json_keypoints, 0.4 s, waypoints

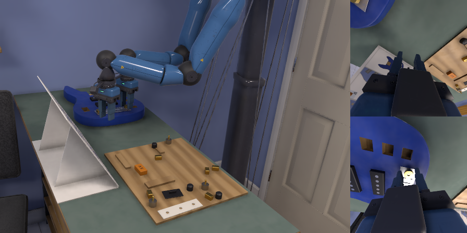R 454 -17 71, 0 0 -100, -69 73 0, 33. L 545 196 109, 0 0 -100, -74 67 0, 34. Base. Camera 553 1440 652, -20 -90 -40, -98 19 7
{"right": {"points": [453.8, -16.7, 190.8, 472.2, -36.0, 70.9, 435.7, 2.8, 70.8]}, "left": {"points": [545.4, 195.8, 229.3, 525.2, 213.6, 109.3, 565.1, 177.7, 109.3]}, "base": [0.0, 0.0, 0.000]}

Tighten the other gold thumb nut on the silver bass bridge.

{"right": {"points": [453.7, -16.7, 190.3, 480.4, -15.5, 70.3, 427.2, -17.6, 70.3]}, "left": {"points": [545.6, 196.0, 229.1, 525.3, 213.7, 109.2, 565.3, 177.9, 109.1]}, "base": [0.0, 0.2, 0.000]}
